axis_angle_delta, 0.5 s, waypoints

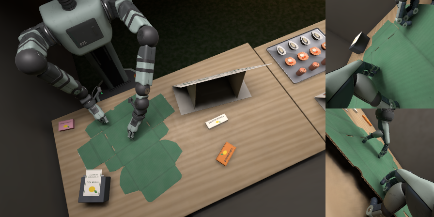R 449 -137 793, 18 3 -98, 97 14 18, 24, tips 13 14 91, 14 64 92, 5 37 62, -8 34 56. L 586 -16 793, 2 -1 -100, -47 88 -2, 81, tips 13 7 103, 18 -88 105, 3 -90 105, -11 -90 102. Base. Camera 904 51 1732, -34 12 -93, 48 87 -6

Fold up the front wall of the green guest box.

right position: 2.1 0.2 2.5; rotation: -0.02 -1.00 0.01 1.5; gripper: 2.4; thumb: 0.0 0.0 0.0; middle: 0.0 0.0 0.1; ring: 0.0 0.0 -0.1
left position: -0.4 0.2 -0.9; rotation: 0.64 0.73 -0.24 1.4; gripper: 6.9; thumb: 0.0 -0.1 0.0; index: 0.0 -0.2 0.0; middle: 0.2 0.9 0.3; ring: 0.0 0.0 0.0
base: 0.0 0.0 0.0
